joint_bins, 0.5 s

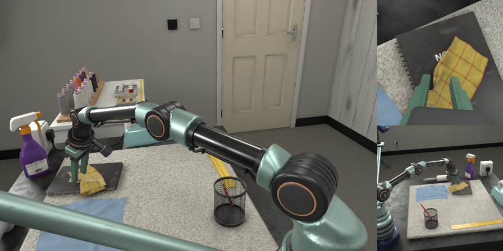R joints -43 76 29 51 -16, 506 465 828, 30 27 -92, 84 -54 11, 28. Camera -256 231 1293, 90 -14 -40, -17 -99 -4

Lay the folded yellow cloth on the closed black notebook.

134 84 154 175 133 207
